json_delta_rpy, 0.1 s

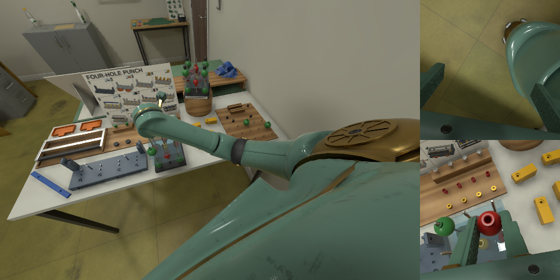R 544 -167 1000, 58 -34 -74, -51 -86 1, 27. L 97 335 749, 0 0 -100, 0 -100 0, 110. Base. Head -38 51. Camera 109 -47 1418, 49 -39 -78, -62 -79 0

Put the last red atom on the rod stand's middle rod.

{"right": {"position": {"x": 0.9, "y": 8.3, "z": -6.4}, "rotation": {"roll": 0.0, "pitch": -0.1, "yaw": 0.8}, "grip": 0.17}}
